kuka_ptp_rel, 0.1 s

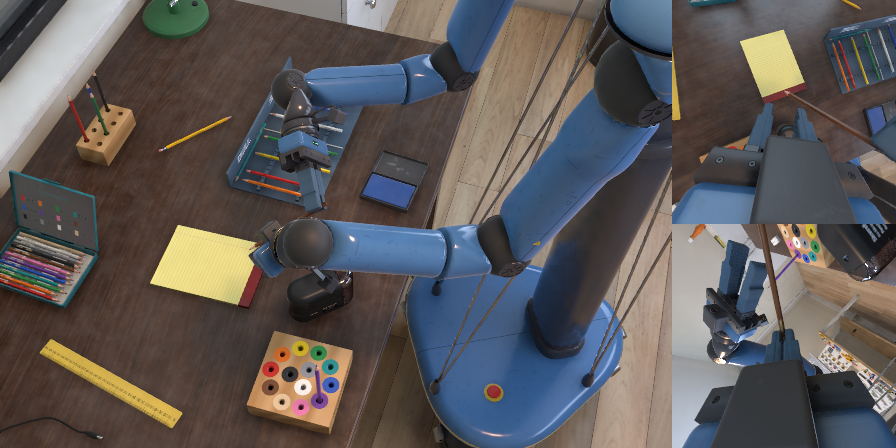R joints -5 8 94 70 -90 45, 479 33 255, -3 94 -33, -53 -29 -79, 6. L joints -2 14 97 31 -90 -48, 577 86 211, 29 -52 -80, -84 -55 5, 32. Torso joints 739. Base. Camera 564 850 1357, -8 -57 -82, -98 18 -2

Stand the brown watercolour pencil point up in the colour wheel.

R: PTP_REL {A1 1.18, A2 -0.51, A3 -0.53, A4 -1.32, A5 -0.57, A6 -8.72}
R: GRIP(0.3)
L: PTP_REL {A1 -0.19, A2 1.91, A3 -2.82, A4 1.33, A5 -1.80, A6 5.02}
